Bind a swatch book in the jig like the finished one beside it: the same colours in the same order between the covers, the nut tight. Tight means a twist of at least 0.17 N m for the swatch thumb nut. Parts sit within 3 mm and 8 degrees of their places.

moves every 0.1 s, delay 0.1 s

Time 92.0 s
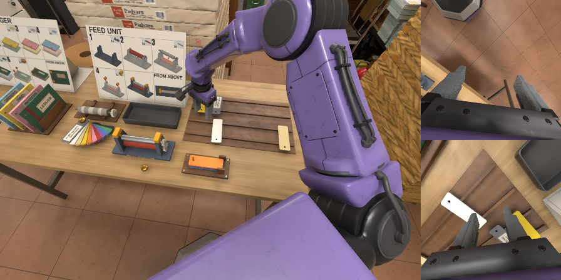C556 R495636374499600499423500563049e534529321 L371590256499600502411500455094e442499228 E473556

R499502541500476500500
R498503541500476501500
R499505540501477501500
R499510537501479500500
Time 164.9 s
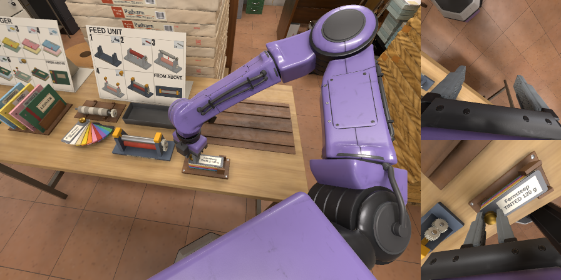C556 R484640325501600501581499442024e558541330 L371590256499600502411500455094e442499228 E473556

hold
R501500500500508500500e501501500
R501501500500517500500
R501501500500528500500
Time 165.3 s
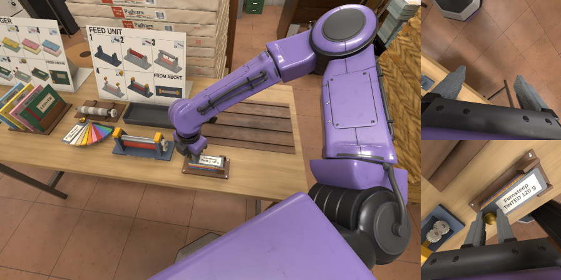C556 R484639325501600501578499438024e558540330 L372590256499600502411500455094e442499228 E473556

R500501500500536500500
R501501500500540500500e492488495
R500501500500543500500
R501500500500543500500
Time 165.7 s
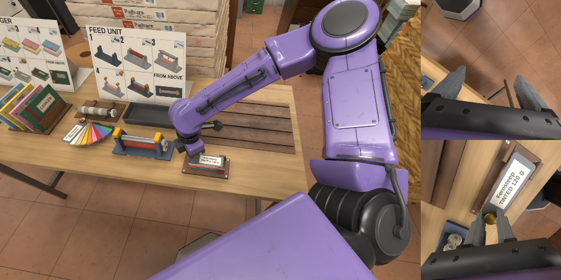C556 R485640326501600500547499412024e556537328 L371590256499600502411500455094e442499228 E473556

R501500500500543500500e490487493
R501500500500543500500
R500500500500544500500
R500500500500544500500e488486490
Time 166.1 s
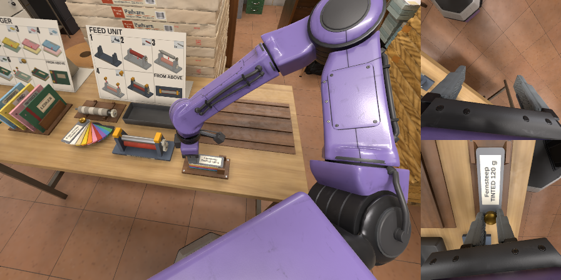C556 R486640326501600499498499400024e554533326 L372590256499600502411500455094e442499228 E473556

R500500500500543500500
R500500500500543500500
R500500500500543500500e486486489
R500500499500544500500
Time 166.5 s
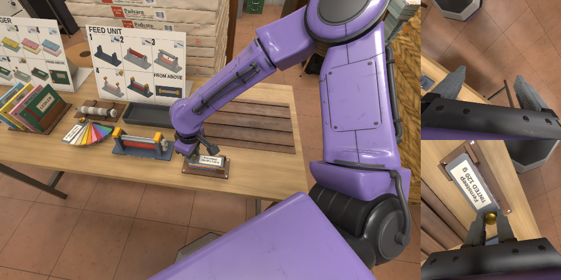C556 R486639326500600499444499417024e548526321 L371590256499600502411500455094e442499228 E473556

R500500499500544500500
R500500499500543500500
R500500500500541500500e486489488
R500500500500529500500
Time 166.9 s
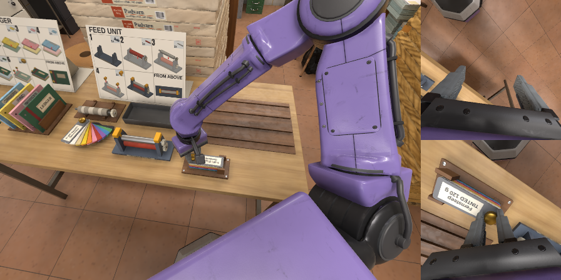C556 R487640325500600499411499455024e542521317 L371590256499600502411500455094e442499228 E473556

hold
hold
hold
hold
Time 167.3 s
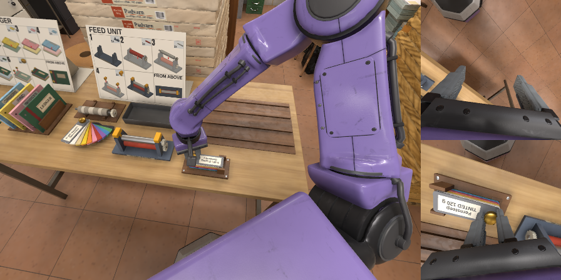C556 R487640325500600499406499467024e542521316 L371590256499600502411500455094e442499228 E473556

R500500500500508500500
R500501500500517500500
R500501500500527500500
R500501500500534500500
R500501500500539500500
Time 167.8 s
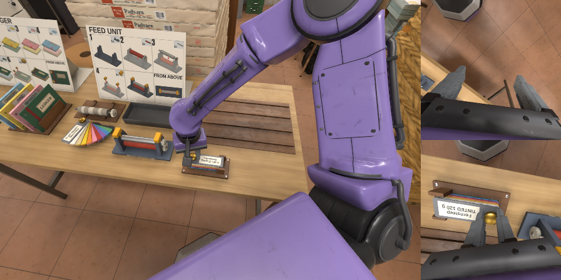C556 R487640325499600499401499487024e538518313 L371590256499600502411500455094e442499228 E473556

R500501500500541500500e485492486
R500501500500541500500
R500501500500541500500
R500501500500542500500
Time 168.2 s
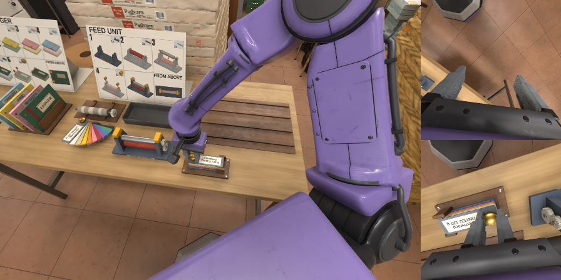C556 R487640324499600499404499528024e535516309 L371590256499600502411500455094e442499228 E473556

R500501500500542499500
R500501500500542499500e485495486
R500501500500541499500
R500501500500541500500
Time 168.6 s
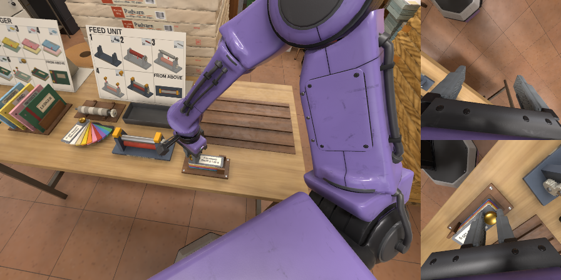C556 R487640323499600499429500570024e529514304 L371590256499600502411500455094e442499228 E473556

R500501500500541500500
R500501499500541500500
R500500499500541500500
R500500500500541500500e487499486
